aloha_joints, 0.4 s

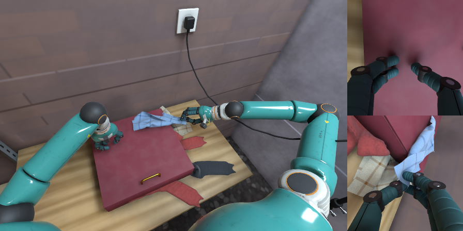R joints 92 92 -66 125 69 -25 26, 567 -159 836, 57 59 -57, 41 41 82, 0, tips 0 -2 145, 12 4 148, -12 3 146. L joints 99 64 -48 102 -99 97 -31, 572 185 826, 17 -5 -98, 1 -100 6, 20, tips 0 19 145, 12 -18 147, -12 -19 147. Torso joints 308. Base. Camera 149 163 1447, 56 -35 -75, -44 -89 8
[1.735, 1.119, -0.845, 1.776, -1.728, 1.694, -0.547, 0.16, 0.000, 0.019, 0.145, 0.012, -0.018, 0.147, -0.012, -0.019, 0.147, 1.612, 1.608, -1.158, 2.177, 1.196, -0.442, 0.451, 0.00, 0.000, -0.002, 0.145, 0.012, 0.004, 0.148, -0.012, 0.003, 0.146, 0.308, 0.000, 0.000, 0.000]

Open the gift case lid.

[1.722, 1.122, -0.849, 1.776, -1.733, 1.684, -0.552, 0.22, 0.000, 0.019, 0.146, 0.012, -0.018, 0.146, -0.012, -0.034, 0.152, 1.610, 1.615, -1.160, 2.177, 1.209, -0.435, 0.438, 0.00, 0.000, 0.030, 0.121, 0.012, -0.026, 0.130, -0.012, -0.022, 0.131, 0.307, 0.000, 0.000, 0.000]
